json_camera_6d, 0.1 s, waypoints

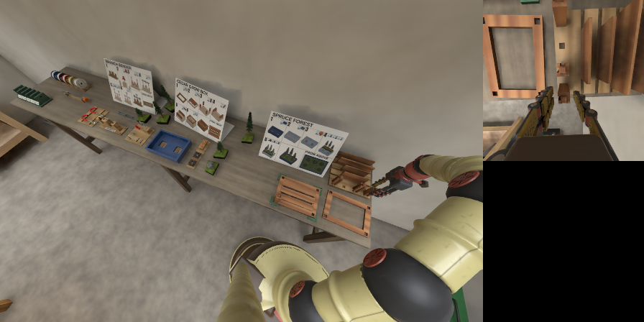R 716 150 856, 0 48 88, 38 -81 45, 44. Base. Camera 928, 0 -48 -88
{"arm": {"position": [0.716, 0.150, 0.856], "rotation": [-0.924, -0.334, 0.186, 0.382, -0.810, 0.445], "gripper": 0.044}, "base": [0.000, 0.000, 0.000]}

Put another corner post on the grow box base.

{"arm": {"position": [0.717, 0.157, 0.870], "rotation": [-0.926, -0.328, 0.188, 0.378, -0.816, 0.437], "gripper": 0.044}, "base": [0.000, 0.000, 0.001]}
